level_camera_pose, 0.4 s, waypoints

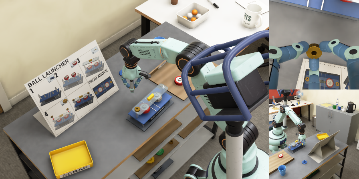R -35 1252 1138, 1 100 -1, -86 0 -52, 20, tips 0 -18 146, 16 9 145, -16 9 145. Base. Camera 1367, -1 75 67, 100 2 0
R491813534501600499414500448020t500500500i500500500m500500500 B500500500

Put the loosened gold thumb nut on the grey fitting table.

R482828534501600499401501512006t500515493i483489490m517490490
